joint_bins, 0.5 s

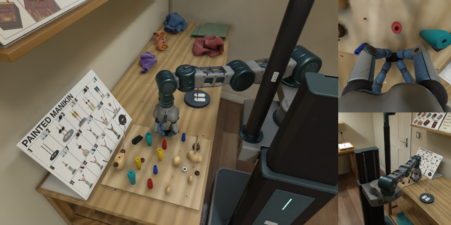R joints -6 -113 86 8 0 85 61, -43 501 34, 0 0 -100, 52 85 0, 26, tips 0 -24 157, 21 0 155, 0 21 156, -27 0 157. Torso joints 589. Base. Camera -670 307 758, 70 20 -68, 28 -96 0

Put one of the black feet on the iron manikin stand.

126 130 109 142 123 135 126 17 128 129 128 129 128 128 128 129 128 130 127 127 127 128 128 128
